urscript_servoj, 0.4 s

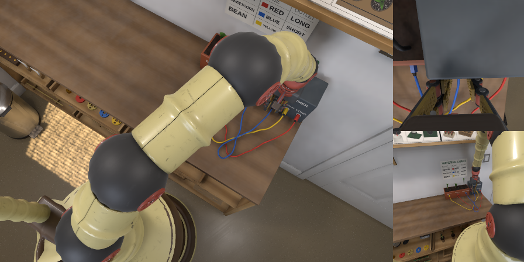R joints 18 37 29 73 2 38 -20, 676 -199 68, 5 0 -100, 1 -100 0, 27. Torso joints 330. Base. Camera 140 -157 986, 31 15 -94, 53 -85 4
servoj([0.3089, 0.6388, 0.5134, 1.2736, 0.0323, 0.6670, -0.3450])
rq_move(203)
set_torso([0.330])
set_base([0.000, 0.000, 0.0000])

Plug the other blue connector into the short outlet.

servoj([0.3112, 0.5341, 0.5173, 1.3535, 0.0115, 0.7010, -0.3312])
